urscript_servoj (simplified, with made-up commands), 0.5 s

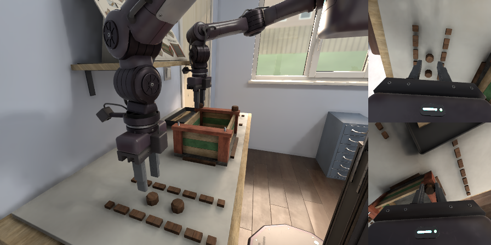R joints 73 2 -90 56 -80 -14 159, 527 15 137, 0 0 -100, -28 -96 0, 26. L joints 75 62 -108 73 -58 1 108, 469 458 78, 0 0 -100, 9 -100 0, 40. Torso joints 948. Camera 251 702 323, 43 -83 -34, -89 -45 -3
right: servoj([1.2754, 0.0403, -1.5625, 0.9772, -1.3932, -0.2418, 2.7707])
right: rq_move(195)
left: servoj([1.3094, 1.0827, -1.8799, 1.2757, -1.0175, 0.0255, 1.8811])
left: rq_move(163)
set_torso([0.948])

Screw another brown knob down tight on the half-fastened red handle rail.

right: servoj([1.2757, 0.0368, -1.5632, 0.9729, -1.3940, -0.2409, 2.7698])
right: rq_move(167)
left: servoj([1.3090, 1.0817, -1.8800, 1.2738, -1.0174, 0.0264, 1.8805])
